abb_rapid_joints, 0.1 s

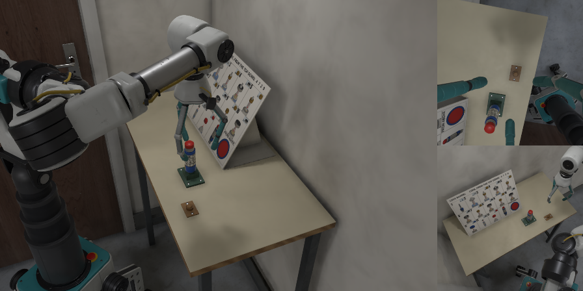R joints 67 140 -53 120 -63 95 45, 157 -511 231, 0 0 -100, -55 83 0, 79, tips 0 -46 199, 40 23 199, -40 23 200. Torso joints 298. Base. Camera -523 -985 875, 68 40 -61, 51 -86 0
MoveAbsJ [67.5,140.2,-53.0,120.5,-63.2,94.6,44.7], vmax, fine, tool0;
g_MoveTo 79.1;
Set_thumb [0.0,-45.9,199.5];
Set_index [39.7,22.8,199.4];
Set_middle [-40.0,23.0,199.7];
Set_torso [298.3];
Set_base [0.0,0.0,0.0];

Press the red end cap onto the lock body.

Stop;
